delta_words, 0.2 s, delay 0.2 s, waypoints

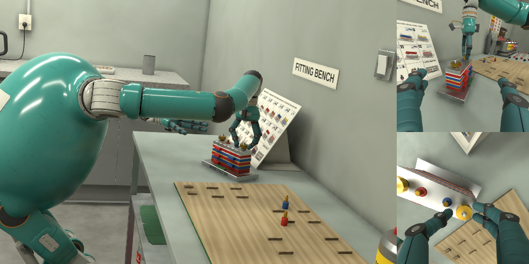R 216 453 1740, 0 100 0, 90 0 -44, 36, tips 0 -27 146, 12 26 146, -12 25 147. L 32 454 1877, 84 9 -53, -54 0 -84, 126, tips 0 75 145, 12 -74 147, -12 -74 147. Base. Camera 583, 3 24 97, 99 -11 0

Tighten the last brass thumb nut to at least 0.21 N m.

R near 1 ccw 15 open 1t500500500i500501500m500499500 L right 1 B500500500
